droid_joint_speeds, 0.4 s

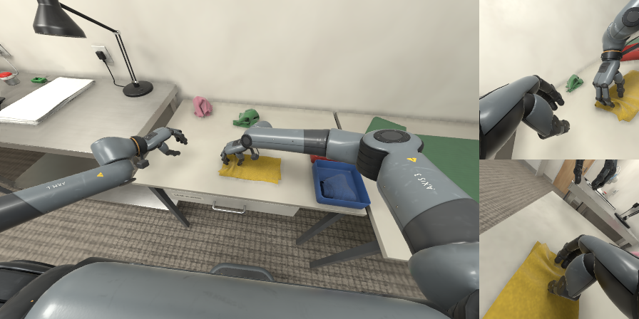R joints 74 29 -89 78 101 -34 -29, 569 84 821, -1 1 -100, 12 99 1, 37, tips 17 21 123, 26 75 124, 6 75 124, -13 40 66. L joints -14 86 -17 124 34 -6 49, 524 282 952, 32 -33 -89, -85 30 -42, 31, tips 16 -23 124, 26 -70 125, 6 -71 125, -15 -71 121. Torso joints 670. Base. Head 6 52. Camera 125 8 1418, 61 6 -79, 10 -99 0

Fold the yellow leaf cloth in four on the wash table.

[-0.02, -0.02, 0.00, -0.03, 0.00, 0.00, -0.02, 0.57, 0.000, 0.000, 0.000, 0.000, 0.000, 0.000, 0.000, 0.000, 0.000, 0.000, 0.000, 0.000, 0.00, 0.00, 0.00, 0.00, 0.00, 0.00, 0.00, 0.68, 0.000, 0.000, 0.000, 0.000, 0.000, 0.000, 0.000, 0.000, 0.000, 0.000, 0.000, 0.000, 0.000, 0.000, 0.000, 0.000, 0.00, 0.00]
